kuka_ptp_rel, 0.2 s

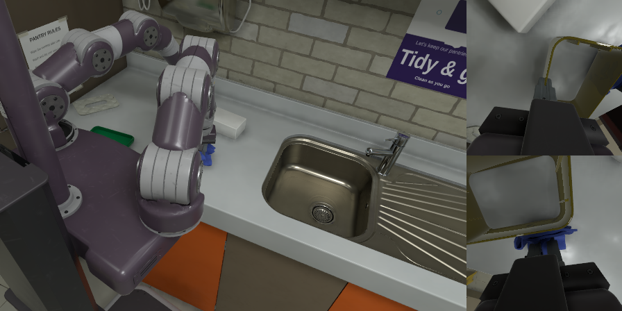R joints -26 54 24 77 11 15 -25, 481 31 40, 13 12 -98, 66 -75 -1, 15. L joints -3 68 6 66 2 41 -47, 565 160 62, -3 -2 -100, -76 -65 3, 2. Torso joints 880. Base. Camera -259 -466 833, 67 33 -67, 52 -85 11

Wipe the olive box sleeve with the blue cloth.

R: PTP_REL {A1 0.23, A2 0.01, A3 -0.01, A4 -0.07, A5 0.08, A6 0.09, A7 -0.30}
R: GRIP(8.2)
L: GRIP(0.1)
